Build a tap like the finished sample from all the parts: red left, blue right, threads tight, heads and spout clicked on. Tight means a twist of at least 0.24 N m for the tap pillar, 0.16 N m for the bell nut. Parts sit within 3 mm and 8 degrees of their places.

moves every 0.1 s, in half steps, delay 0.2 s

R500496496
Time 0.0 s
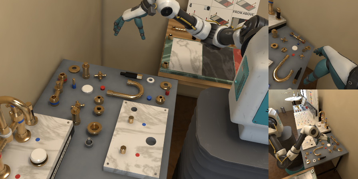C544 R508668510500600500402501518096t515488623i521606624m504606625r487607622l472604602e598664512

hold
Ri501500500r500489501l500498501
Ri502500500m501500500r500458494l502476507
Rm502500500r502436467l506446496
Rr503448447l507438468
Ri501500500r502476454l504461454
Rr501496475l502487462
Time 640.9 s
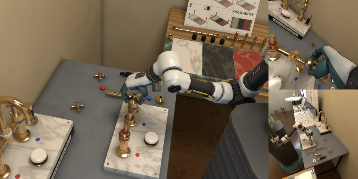C544 R514696441500600500404500526033t515521624i524569625m506569625r490543556l478542551e611678439

R500496494500532498500
R500496494500522498500
hold
hold
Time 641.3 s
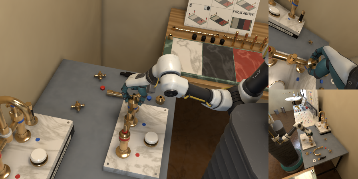C544 R514696440500600500411500545033t515521624i524569625m506569625r490543556l478542551e609680430

hold
R500496496500514500500
R500496496500528500500
R498496496500534500500
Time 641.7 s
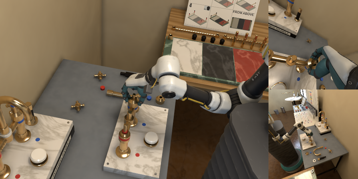C544 R514696440501600500413501549033t515521624i524569625m506569625r490543556l478542551e608681428

R498496496500534500500
R500496496500522500500
R500496496
hold
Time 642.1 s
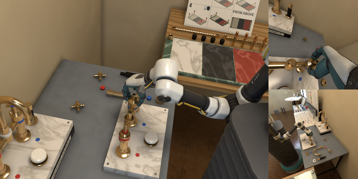C544 R514696440501600500424501565033t515521624i524569625m506569625r490543556l478542551e605681421

Ri497481494m500488496
hold
R500496496500508500500
R500496496500520500500
R500496496500532500500
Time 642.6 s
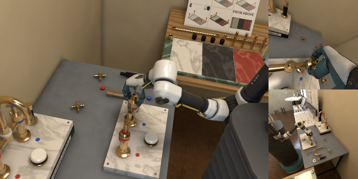C544 R514696440501600500427501568033t515521624i524569625m506569625r490543556l478542551e604681420

R500496496500536500500
R500496496500528500500
R500496496500516500500
hold
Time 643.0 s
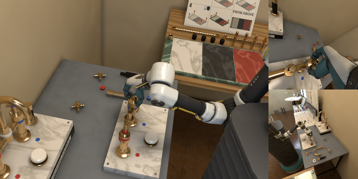C544 R514696440500600500440501580033t514521624i524569625m506569625r490543556l478542551e601681415

Rt507529492
hold
R500496496500502500500
R500496498500514500500
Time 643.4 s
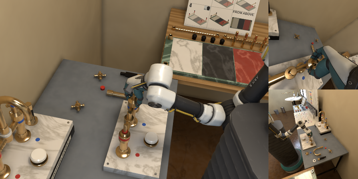C544 R514696440500600500446500584033t514521624i524569625m506569625r490543556l478542551e600681413

R500496498500528500500
R500496498500534500500
R500496498500534500500
R500496498500524500500
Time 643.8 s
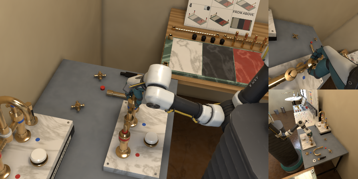C544 R514696440500600500453500588033t515521624i524569625m506569625r490543556l478542551e598681412

hold
hold
hold
R502496498500514500500t508530491
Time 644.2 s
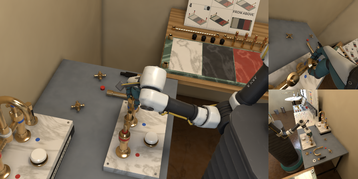C544 R513696440500600499468501595033t513520624i524568625m506569625r490543556l478542551e595680410

R502496498502528500500
R502496498502536498500
R504496498500536498500
R504496498500524500500
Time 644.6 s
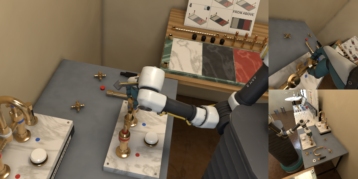C544 R513696440500600499473501596033t516521624i524568625m506569625r490543556l478542551e593679409

hold
R506496498
hold
hold
